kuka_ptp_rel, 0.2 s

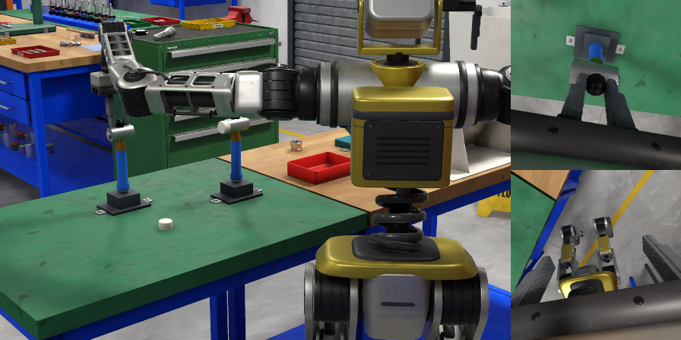R joints 119 35 -71 105 -54 115 -97, 316 -129 413, 0 0 -100, 0 -100 0, 110. L joints 69 79 -46 62 -105 108 -160, 374 625 220, 0 0 -100, -64 77 0, 24. Torso joints 403. Base. Camera -1504 145 689, 95 8 -30, 8 -100 -1

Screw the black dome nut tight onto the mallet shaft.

L: PTP_REL {A1 -0.04, A2 0.04, A3 0.01, A4 0.06, A5 0.05, A6 -0.03, A7 -0.94}
L: GRIP(0.0)
